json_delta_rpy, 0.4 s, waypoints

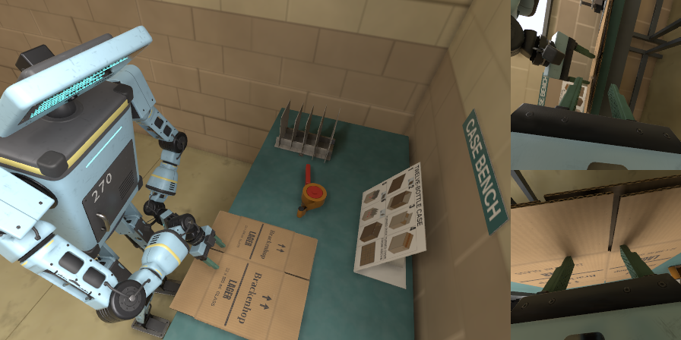R 401 9 29, 58 1 -81, -1 100 0, 80. L 237 68 9, 87 -49 0, 0 0 -100, 45. Base. Camera 616 -504 1070, -12 69 -72, 98 21 4

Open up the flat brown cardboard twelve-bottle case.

{"right": {"position": {"x": -24.4, "y": 1.9, "z": -6.8}, "rotation": {"roll": 0.5, "pitch": 1.0, "yaw": -0.1}}, "left": {"position": {"x": 0.2, "y": -0.2, "z": -0.3}, "rotation": {"roll": 0.2, "pitch": -0.4, "yaw": 0.0}}, "base": {"forward": 0.0, "left": 0.1, "turn_left": 0.0}}
